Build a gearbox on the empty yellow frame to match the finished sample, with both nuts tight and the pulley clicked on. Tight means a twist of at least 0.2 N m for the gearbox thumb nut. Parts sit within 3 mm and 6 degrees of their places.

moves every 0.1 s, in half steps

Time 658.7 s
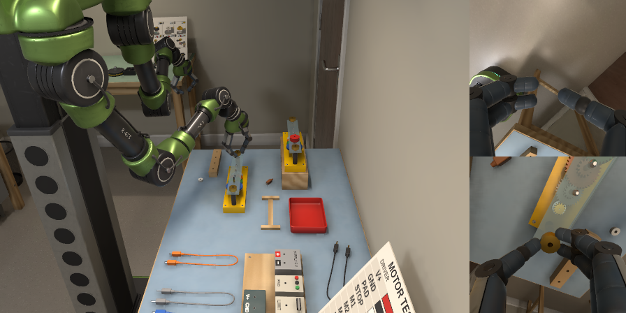C531 R496685575499600500411499455017t500484645i512518646m488518646e438648494 L435675698500600500589500546022t500520630i512481630m488481631e421649608

R499498497500546500500
R497498497500546500500
R497498497500546500500
R497498497501546498500
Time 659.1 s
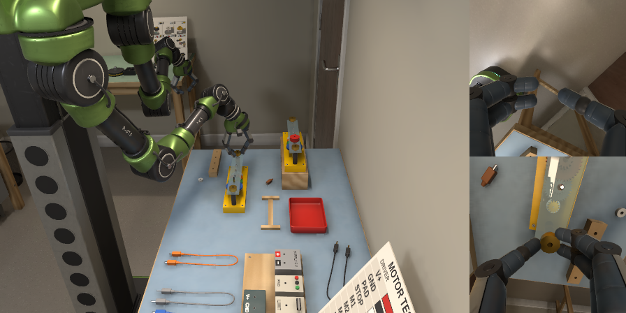C531 R496685575499600501402499481017t500484645i512518646m488518646e438646496 L435675698500600500589500546022t500520630i512481630m488481631e421649608

R497498497501544498500
R497498497500544500500
R498500499498546499500
R499498497498546499500
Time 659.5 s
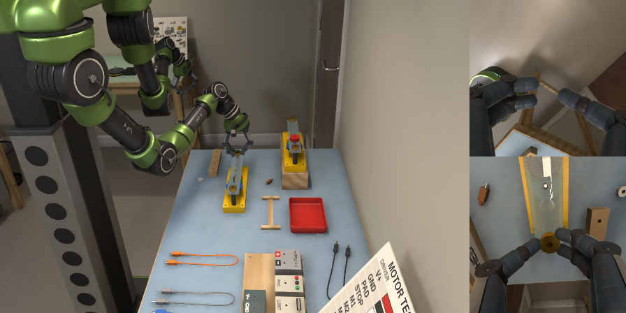C531 R496685575499600501400499508017t500483645i512517646m488517646e439644500 L435675698500600500589500546022t500520630i512481630m488481631e421649608

R499498497498546499500
R497498497500546500500
R497498497500546500500
R497500497500546500500
